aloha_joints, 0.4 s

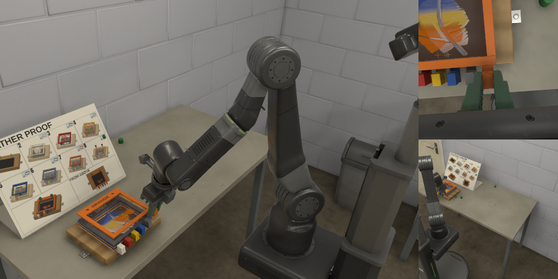R joints -49 26 111 -22 35 67, 414 241 100, 28 0 -96, -1 -100 0, 13. Torso joints 455. Base. Camera -179 876 863, 47 -72 -51, -82 -57 6
[-0.852, 0.455, 1.930, -0.386, 0.604, 1.169, 0.12, 0.455, 0.000, 0.000, 0.000]

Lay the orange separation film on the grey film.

[-0.855, 0.458, 1.938, -0.395, 0.593, 1.181, 0.00, 0.455, 0.000, 0.000, 0.000]
